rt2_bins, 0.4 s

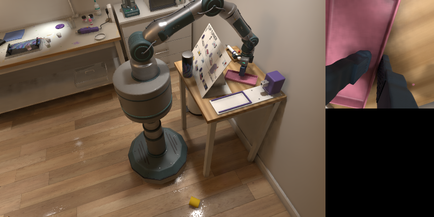R 670 -82 856, 0 0 -100, 73 69 0, 16. Base. Camera -141 -995 1843, 16 64 -75, 93 -34 -10

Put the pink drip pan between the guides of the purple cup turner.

0 128 128 126 128 128 128 210 128 128 128
